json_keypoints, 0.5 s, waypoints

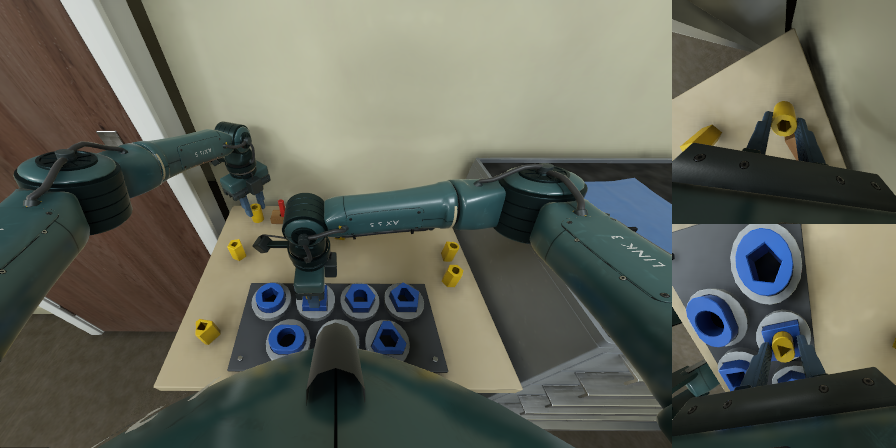R 367 43 52, 0 0 -100, 100 1 0, 37. L 629 225 45, 0 0 -100, 77 -64 0, 32. Base. Head 0 46. Camera 110 0 516, 70 0 -72, 0 -100 0
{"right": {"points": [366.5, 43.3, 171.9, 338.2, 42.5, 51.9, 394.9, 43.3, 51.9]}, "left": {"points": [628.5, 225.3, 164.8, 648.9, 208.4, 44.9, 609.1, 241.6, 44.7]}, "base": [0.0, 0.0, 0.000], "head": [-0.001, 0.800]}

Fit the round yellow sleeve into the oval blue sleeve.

{"right": {"points": [370.2, 21.0, 195.2, 341.6, 22.3, 75.3, 398.4, 18.5, 75.2]}, "left": {"points": [580.6, 205.6, 213.3, 587.0, 198.2, 93.3, 573.4, 212.8, 93.3]}, "base": [-0.2, -0.2, 0.000]}
